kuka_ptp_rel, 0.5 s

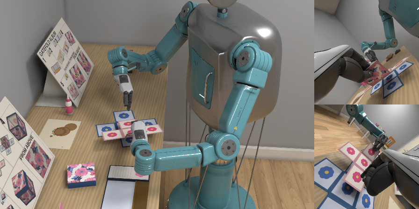R joints 30 20 -23 111 66 -86 -40, 424 -67 97, 2 20 -98, 14 97 20, 0, tips 21 44 80, 17 48 125, 6 44 75. L joints 34 22 -13 72 113 -94 -85, 451 128 110, -11 -76 -64, 9 63 -77, 0, tips 15 -41 123, 21 -52 125, 4 -52 125. Torso joints 299. Base. Camera 857 1322 1040, -32 -78 -54, -93 36 3

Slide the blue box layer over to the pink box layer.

L: PTP_REL {A1 -0.85, A2 -8.00, A3 -4.90, A4 3.59, A5 -5.79, A6 7.27, A7 1.76}
